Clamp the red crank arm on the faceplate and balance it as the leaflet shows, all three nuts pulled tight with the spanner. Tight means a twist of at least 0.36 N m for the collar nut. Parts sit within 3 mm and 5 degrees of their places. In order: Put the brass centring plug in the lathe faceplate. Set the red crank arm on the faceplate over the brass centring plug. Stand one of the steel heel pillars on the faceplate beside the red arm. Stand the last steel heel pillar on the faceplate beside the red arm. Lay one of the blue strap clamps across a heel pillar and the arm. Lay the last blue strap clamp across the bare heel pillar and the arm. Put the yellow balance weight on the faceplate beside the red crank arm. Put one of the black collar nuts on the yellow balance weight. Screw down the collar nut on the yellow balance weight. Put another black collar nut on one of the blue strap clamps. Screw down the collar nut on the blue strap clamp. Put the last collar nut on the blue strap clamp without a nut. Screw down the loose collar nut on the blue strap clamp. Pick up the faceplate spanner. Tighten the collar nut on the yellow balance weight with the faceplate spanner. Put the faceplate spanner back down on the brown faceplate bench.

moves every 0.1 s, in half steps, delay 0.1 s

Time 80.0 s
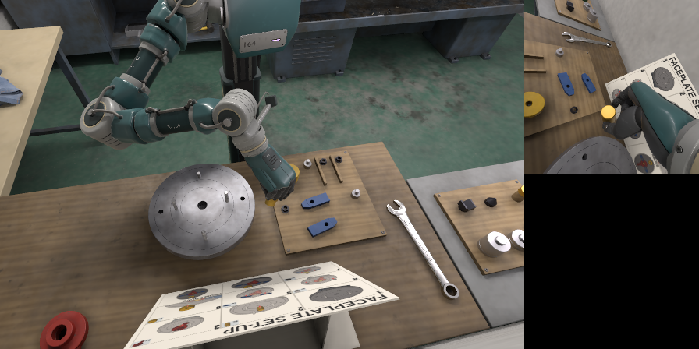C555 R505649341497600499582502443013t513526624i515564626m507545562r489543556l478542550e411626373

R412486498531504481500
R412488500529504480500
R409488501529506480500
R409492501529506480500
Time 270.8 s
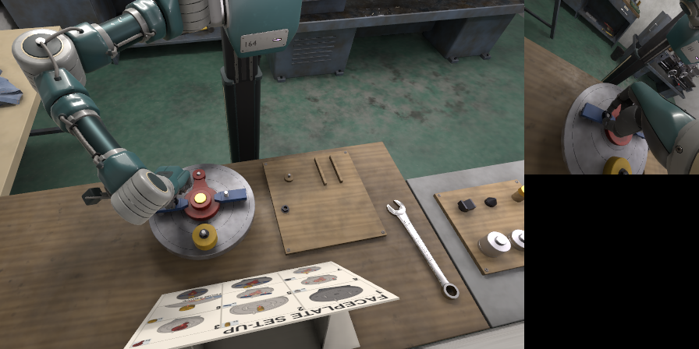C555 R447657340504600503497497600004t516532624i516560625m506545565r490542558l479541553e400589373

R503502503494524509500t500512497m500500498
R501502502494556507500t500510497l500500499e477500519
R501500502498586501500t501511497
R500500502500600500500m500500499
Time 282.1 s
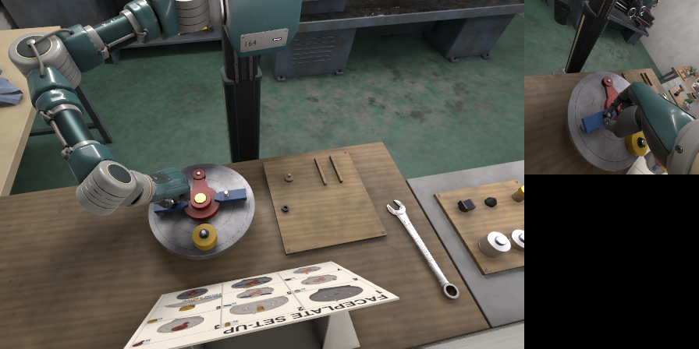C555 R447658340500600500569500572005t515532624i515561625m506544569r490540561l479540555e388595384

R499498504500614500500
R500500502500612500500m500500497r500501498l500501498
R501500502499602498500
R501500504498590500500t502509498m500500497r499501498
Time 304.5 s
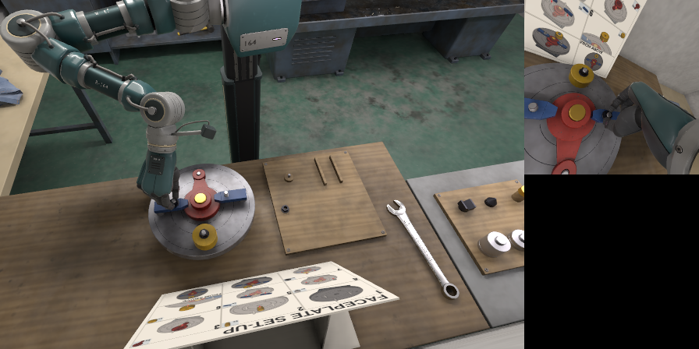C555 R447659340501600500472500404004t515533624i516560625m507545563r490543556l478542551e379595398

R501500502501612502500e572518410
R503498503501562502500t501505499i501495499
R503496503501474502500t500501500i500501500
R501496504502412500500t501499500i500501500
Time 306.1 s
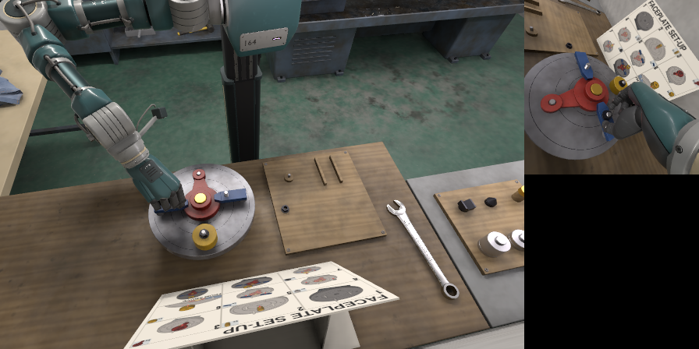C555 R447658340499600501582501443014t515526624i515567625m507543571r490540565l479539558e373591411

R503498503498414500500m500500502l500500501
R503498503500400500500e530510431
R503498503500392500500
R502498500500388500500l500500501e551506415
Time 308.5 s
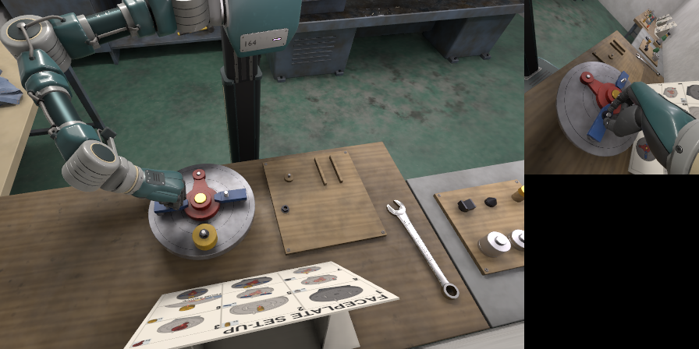C555 R447659340499600501598501519004t515533624i516560626m507544566r491541558l479540553e380594397

R501498504498590500500m500501498r499501499l500501499
R501500504498582500500
R501500504498576500500
R501500504498572500500
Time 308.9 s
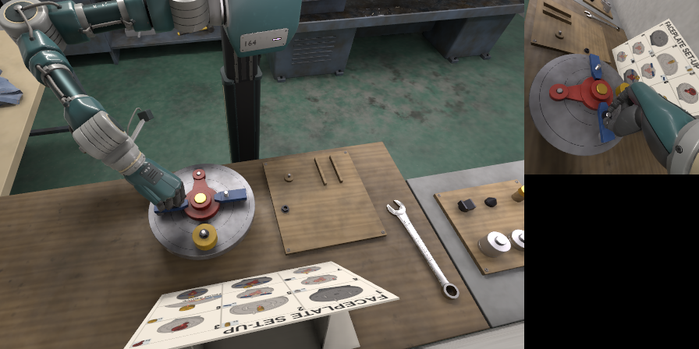C555 R447659340499600500588501452004t515533624i516560626m507545563r490542556l478542551e374592409

R503500505500572500500
R503498505500572500500
R503500505500572500500
R503500505498576501500
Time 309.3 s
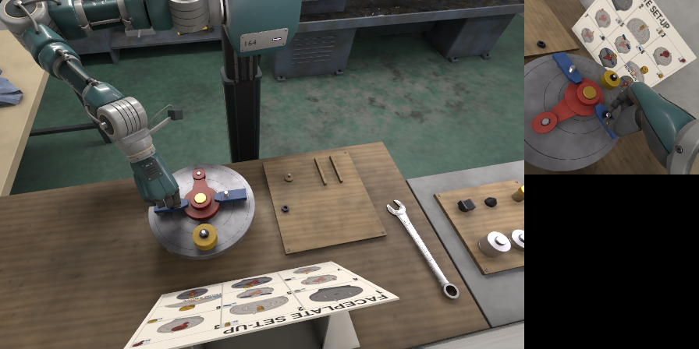C555 R447659340500600501545501411004t515533624i515560626m507545563r490542556l478542551e373592411

R503498505498586501500
R503498505500596500500
R503500503500602500500e543510411
R503500503500606502500
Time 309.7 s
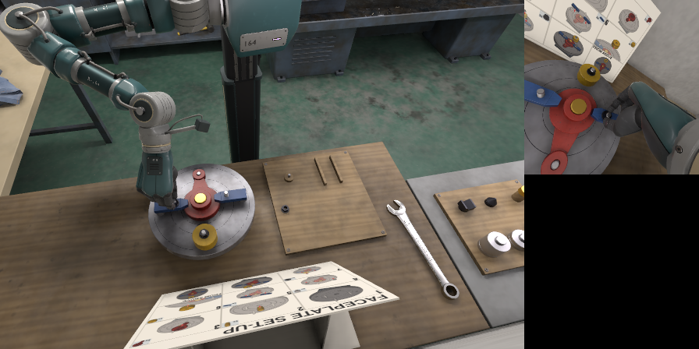C555 R447659340501600501491501400004t515533624i515560626m507545563r490542556l478542551e376594403

R501498502499610504500
R501500504501610502500
R503500505501610502500t508511497r500501499
R503500503501602502500e559510440
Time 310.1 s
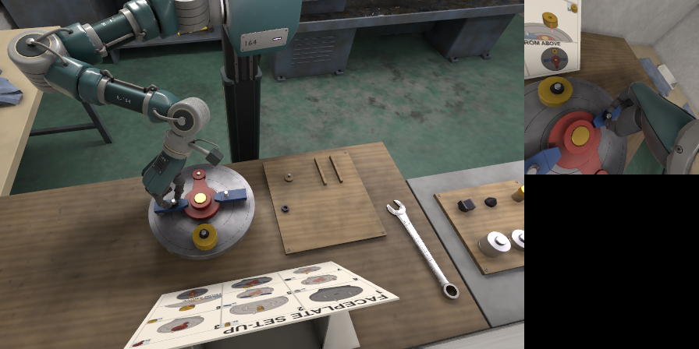C555 R447658340501600500416501446004t511533624i516559626m507545563r490542556l478542551e393598380

R506500501501564502500
R503502503501524502500t506509498i502490497
Rt504504499i501493498m499500501r500500501l500500501
Rt499500500i501495499m499499503r500500502l500499502
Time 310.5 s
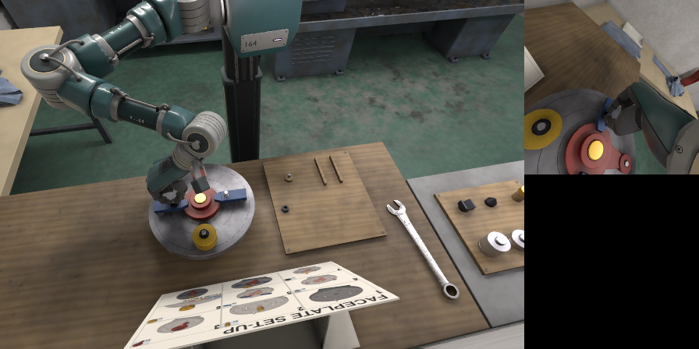C555 R447658339500600500402500482000t517539622i516556625m507545563r490543556l478542551e397598375

Rt498501500m500500502r500499502
Rt498498500i500500499m500500502r500499502l501499502
Rt498492501i499507500m500498504r500499504l501498503
Rt498488502i498512501m500500506l501497504
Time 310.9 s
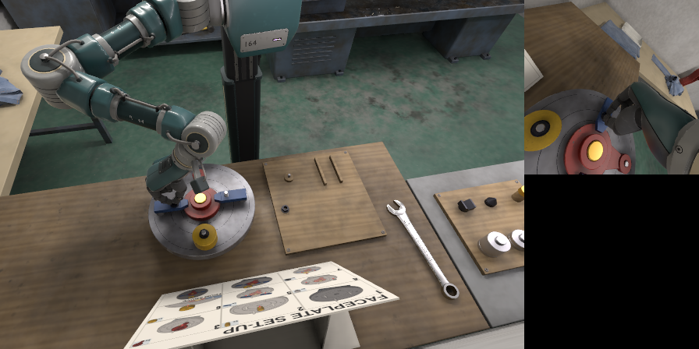C555 R447658339500600500402500482000t517538623i517555624m506545565r490542558l478541553e398598375

Rt498486502i498512501m500500504r500497504l500499505
Rt498485503i499509501m500500502r500498504l500500504
Rt499489501i500503500m500500502
Rt500498500m500500502
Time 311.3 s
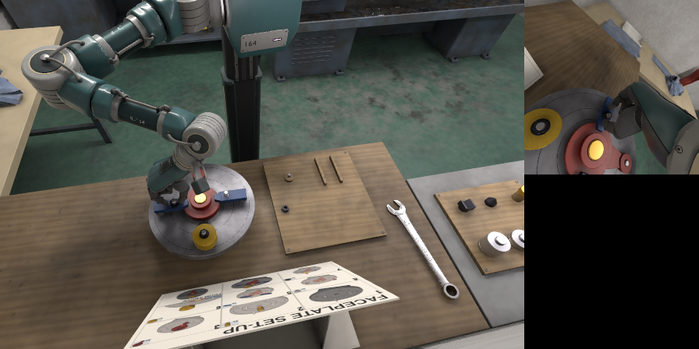C555 R447659340500600500402500482014t515526624i515568625m506544570r490539563l478539558e398598375

Rt500502500i500499500m500500502r500501501
Rm500500502r500501501
R501494502t500502500m500500502r500501501
R503480503e498480500
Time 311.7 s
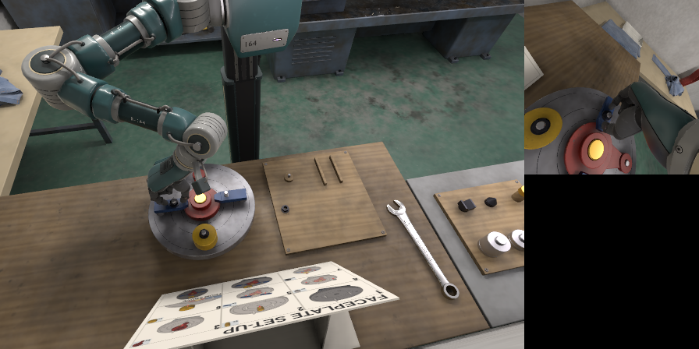C555 R447658340500600500402500482015t515525625i515568625m507543573r490540566l478539559e398598375

R507464504500496500500e503466497
R523458505500484500500e506466493
R541460508500474500500e513472487
R553474510500468500500
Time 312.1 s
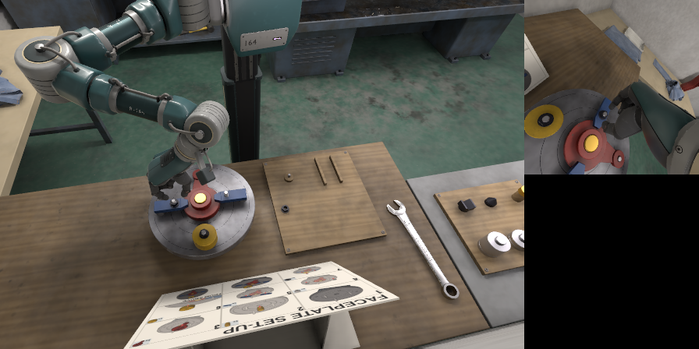C555 R450651340500600500403500474015t515526624i515568625m507543574r490540566l478539559e398593374

R557492509500464500500
R557504509500462500500
R555506511500462500500
R556506513500464500500
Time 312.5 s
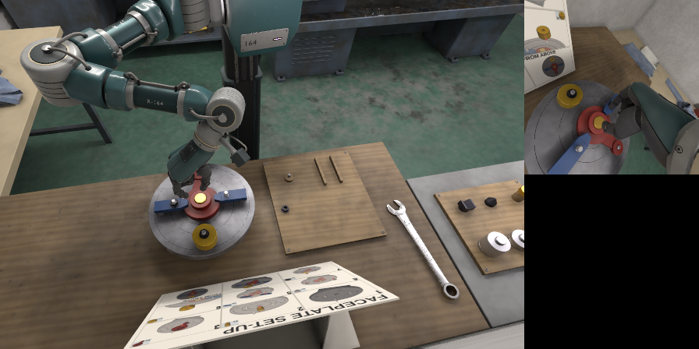C555 R464650342500600500416500446015t515526624i515568625m507543574r490540566l478539559e405591369

R557506511498464500500
R557506511498464500500
R557506511500462500500
R557506511500462500500
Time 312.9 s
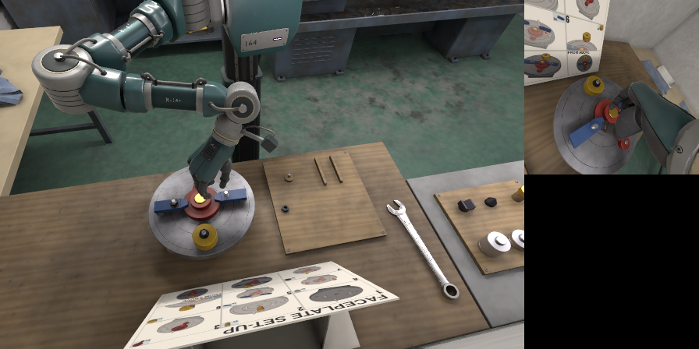C555 R474652344500600500431500427015t515526624i515568625m507543574r490540566l478539559e410592366

R557508511500464500500
R555508511500464498500
R555508511500462498500
R555508511500462500500
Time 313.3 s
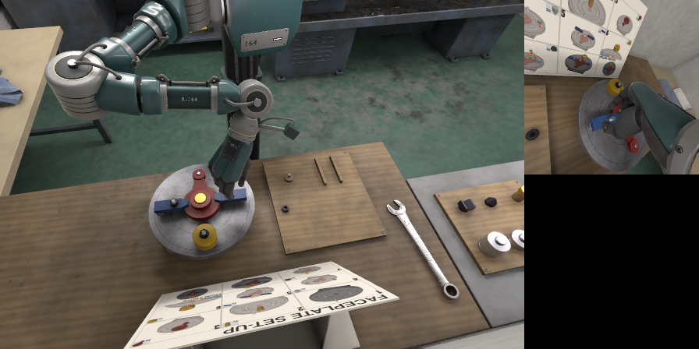C555 R488654346500600500457500410015t515526624i515568625m507543574r490540566l478539559e417593362

R557508511498464500500
R557508509498464500500
R557508509500464500500
R555508509500464498500
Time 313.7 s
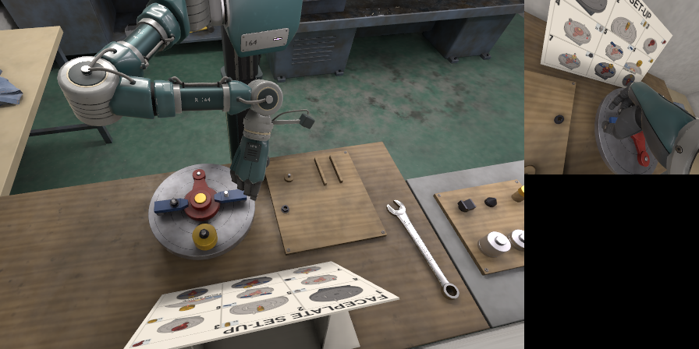C555 R499655347499600500480500402015t515526624i515568625m507543574r490540566l478539559e422594360

R555512509500462498500
R555520511500462500500
R555530511498464500500
R547548509500470498500e538462486
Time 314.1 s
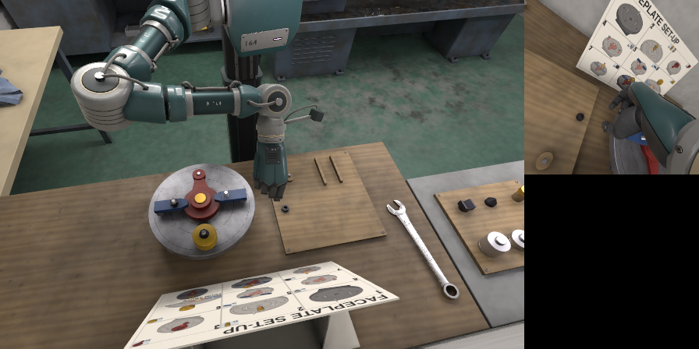C555 R512660349499600500512500401015t515526624i515568625m507543574r490540566l478539559e429597358

R537562507500476498500
R522556503498486500500
R507546506
R501524502
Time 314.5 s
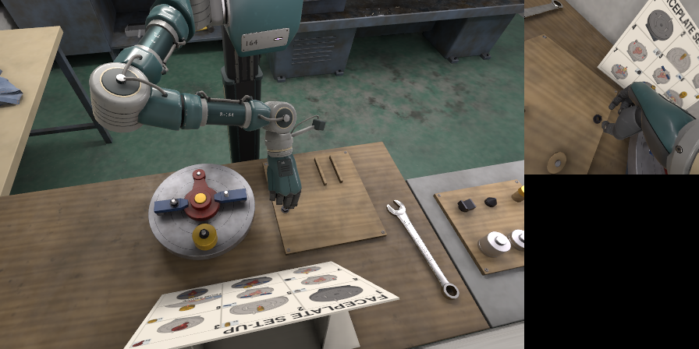C555 R517671349499600500523500403015t515526624i515568625m507543574r490540566l478539559e435594356

R501508504500500498500
hold
R501498502500500500500
R501500502
R500512502
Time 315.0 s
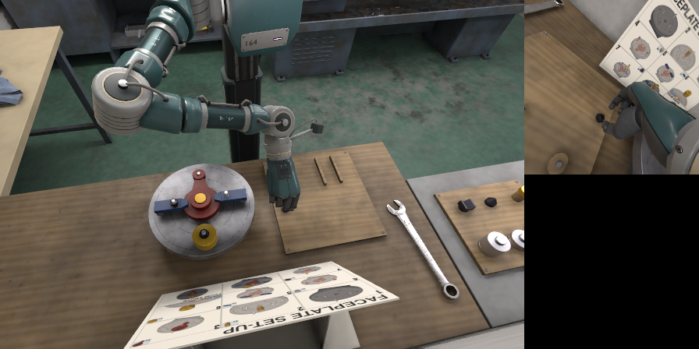C555 R517673350500600500524500403015t515526624i515568625m507543574r490540566l478539559e435596356

R500526502500498500500e502510500
R500530502e504514501
R502526500e502514500
R501524502e504514501
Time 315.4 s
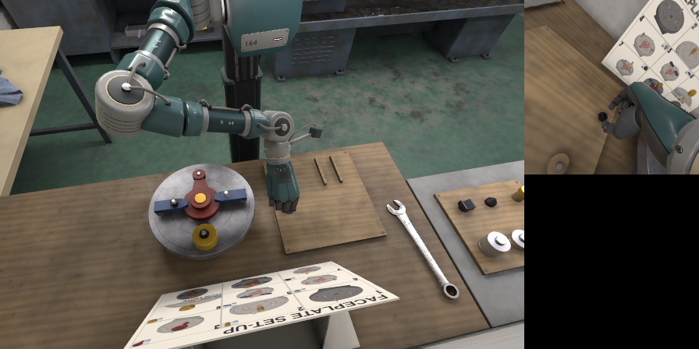C555 R517678349500600500524500403015t515526624i515568625m507543574r490540566l478539559e435598356

R501520502
R501512502
hold
hold
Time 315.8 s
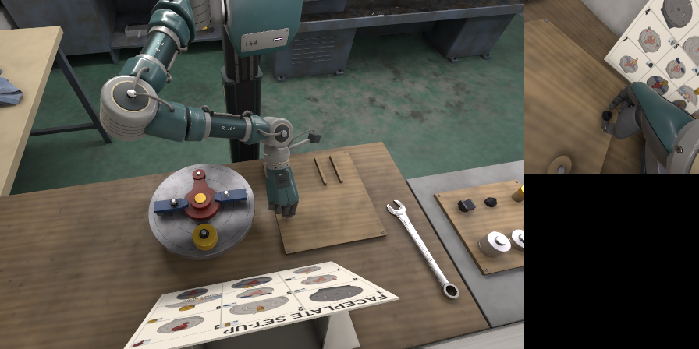C555 R517682349500600500524500403015t515526624i515568625m507543574r490540566l478539559e436601356

Rt500505500i500495500
hold
Rt500505500i500495500
Rt500504500i500495500
R501498502t500504500i501495500
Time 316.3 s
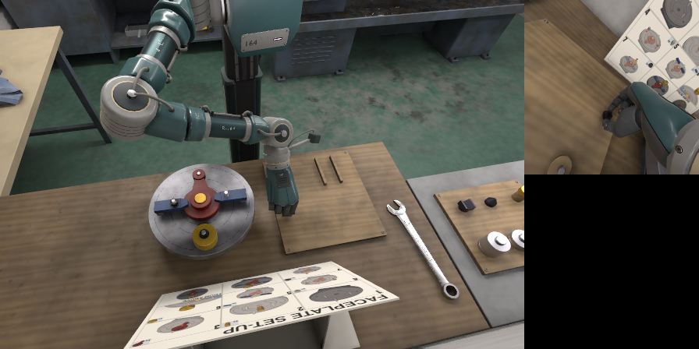C555 R517682349500600500524500403008t515530624i515564626m507543574r490540566l478539559e436601356

R501492504t500504500i501494500
R501488502t500502499i500497499
R500484502t501506498i501494498m500500499r500500499l500500499
R500480502t501511496i501490496m500500497r500500497l501500497
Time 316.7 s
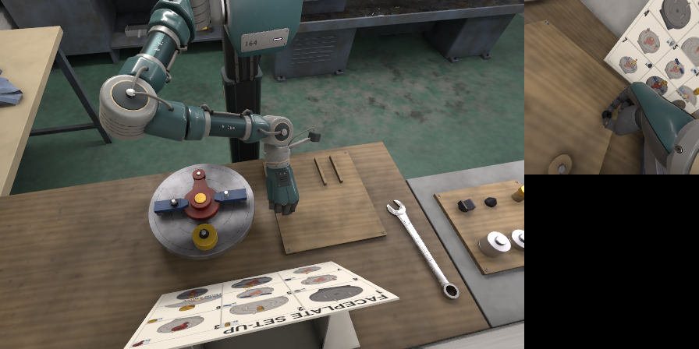C555 R517681350500600500525500403005t515532625i515561626m507544574r490540566l478539559e436600356

R501474502t501512496i502489496
R501478502i502489496m500500497r500500497l501501497
Rm500500497r500500497l501501497
Rm500500497
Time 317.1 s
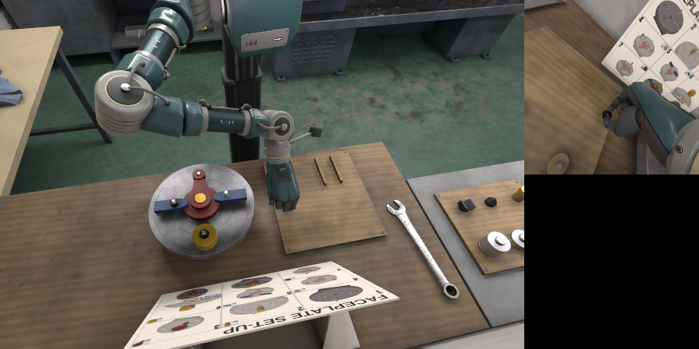C555 R517676350500600500524500403003t515533624i516560625m507544571r490540563l479539556e435598356

Rm500500497r500500497l500500498
hold
R501486502500498500500m500500497r500501497l500500498
R500460502500494500500e489470502
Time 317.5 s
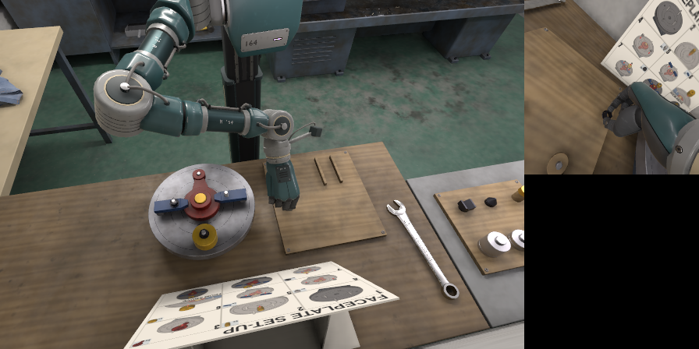C555 R517675349500600500525500403003t515533624i516560625m507544567r490540559l479540553e434597356

R496442501500486502500m500500497l500501498e477454503
R489438502500474502500m500500497r499501499
R485450501500466500500
R484464500500464498500
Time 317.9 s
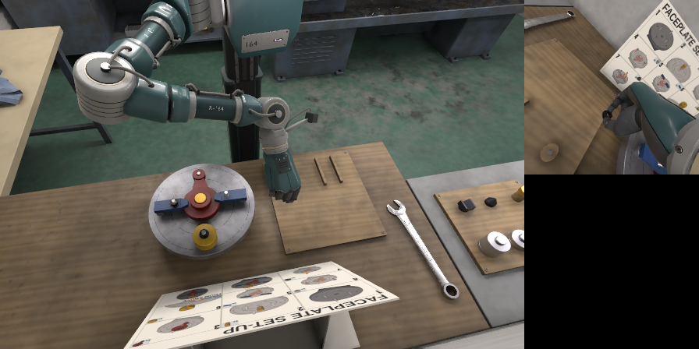C555 R515664349499600500538500408003t515533624i516560625m507544563r490541557l478541551e430590357

R485476501500462500500m500501499r500501499l500501500
R485482501500462500500e456474521
R485488503500462500500e460480522
R485492503500462500500e460486522
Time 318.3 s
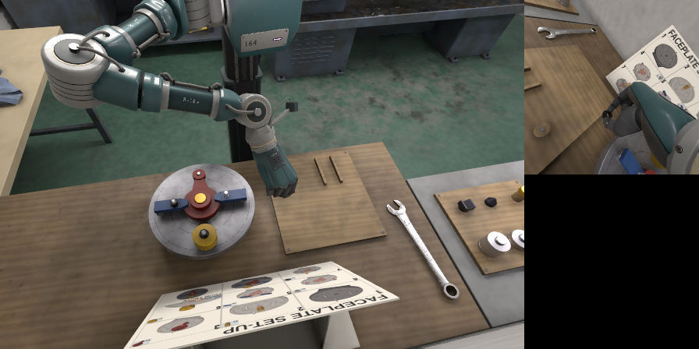C555 R512659349500600500563500422004t515533624i516560625m507545562r490542556l478542551e419584362

R485494501500462500500e464488520
R485494501500462500500e469484519
R485494501500462500500e473482518
R485494501500462500500e480478516
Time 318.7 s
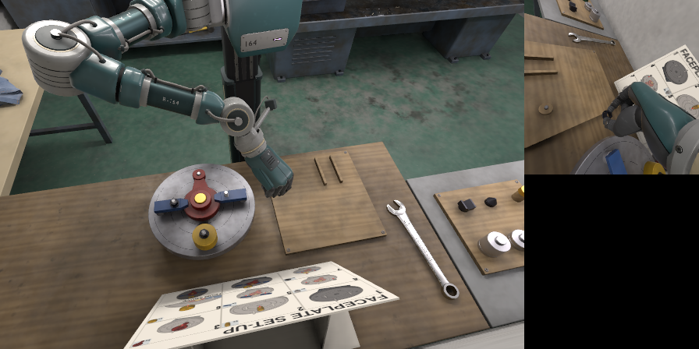C555 R508658349499600500582500443004t515533624i516560625m507545562r490542556l478542551e411581366

R485494501500462500500e482486514
R485494501500462500500e478502513
R485494503500460500500e481506512
R483494502500460500500
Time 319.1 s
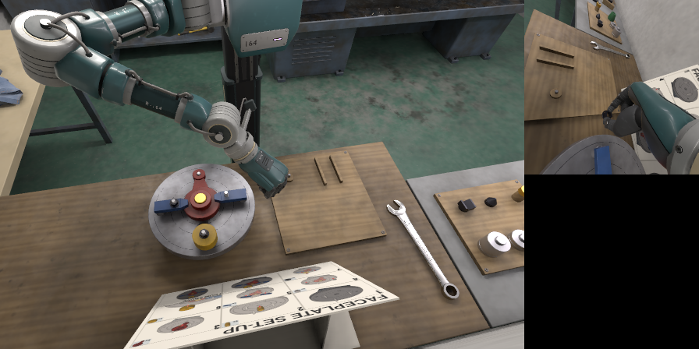C555 R504657348500600500596500472004t515533624i516560625m507545562r490542556l478542551e406579370

R485494501500462500500
R485494503500462500500
R485494503500460500500
R485494503500460500500
